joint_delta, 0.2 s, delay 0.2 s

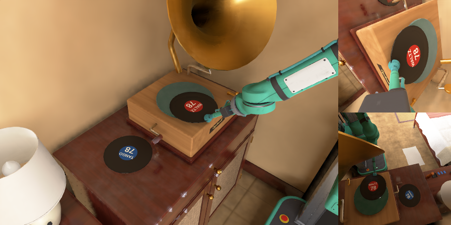R joints 67 -5 44 97 -76 32 -3, 166 -583 147, -21 -62 -76, -17 -74 65, 40. Torso joints 530. Camera 842 -208 839, -57 -49 -66, -65 76 0

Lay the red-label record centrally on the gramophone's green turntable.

R524539487465507489476500
